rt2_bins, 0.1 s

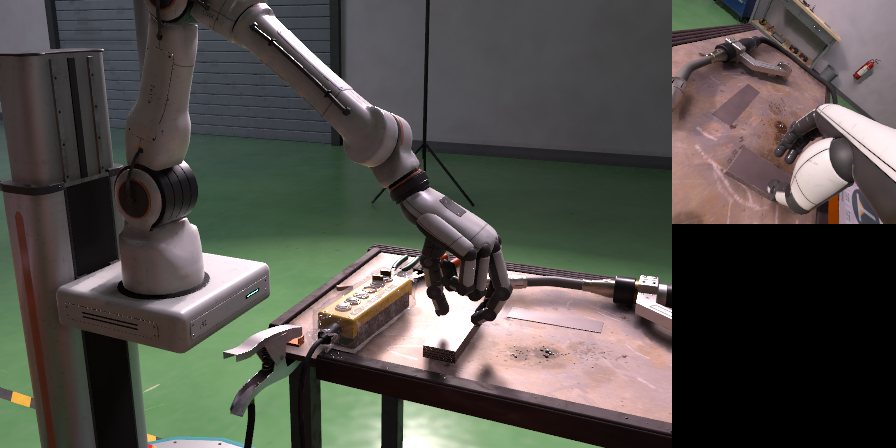R 629 22 57, 0 0 -100, 100 0 0, 38, tips 22 37 177, 34 96 178, 9 96 178, -14 57 94, -31 56 85. Camera 898 -951 486, -43 86 -28, 90 44 -1

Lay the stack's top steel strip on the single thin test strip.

0 128 128 126 128 128 128 185 128 128 128 128 128 128 128 128 128 128 128 128 128 128 128
